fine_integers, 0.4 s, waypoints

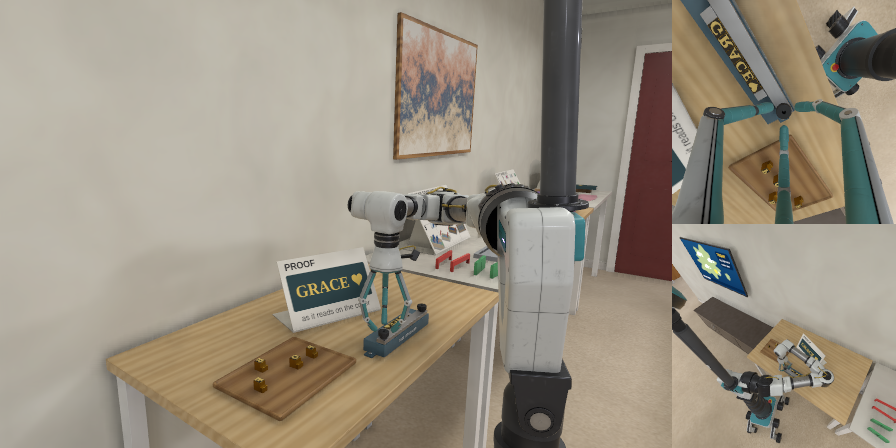R 309 -230 76, 0 0 -100, -15 99 0, 38, tips 0 -25 199, 22 13 199, -22 13 200. Base. Camera 160 769 544, 26 -94 -21, -96 -26 0
30862,-22962,7602,-2334,31317,-14,3776,0,-2512,19929,2186,1275,19937,-2192,1286,19958,0,0,0

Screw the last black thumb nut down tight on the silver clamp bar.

30727,-24874,11323,-8363,30197,-51,3795,0,-2506,19932,2220,1248,19923,-2124,1338,19952,0,7,0
